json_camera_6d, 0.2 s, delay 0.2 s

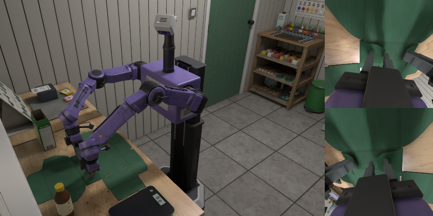R -401 239 1283, 19 95 23, -53 -10 84, 30. L -332 292 1199, -21 64 74, -53 -71 47, 30. Base. Camera 904, 1 -85 -52
{"right": {"position": [-0.401, 0.239, 1.283], "rotation": [-0.827, 0.287, -0.484, -0.528, -0.098, 0.843], "gripper": 0.030}, "left": {"position": [-0.332, 0.292, 1.199], "rotation": [-0.823, 0.289, -0.489, -0.527, -0.711, 0.466], "gripper": 0.030}, "base": [0.000, 0.000, 0.000]}

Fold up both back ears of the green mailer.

{"right": {"position": [-0.412, 0.173, 1.286], "rotation": [-0.827, 0.289, -0.482, -0.549, -0.230, 0.804], "gripper": 0.062}, "left": {"position": [-0.302, 0.258, 1.148], "rotation": [-0.823, 0.288, -0.490, -0.550, -0.619, 0.560], "gripper": 0.062}, "base": [0.000, 0.000, 0.000]}
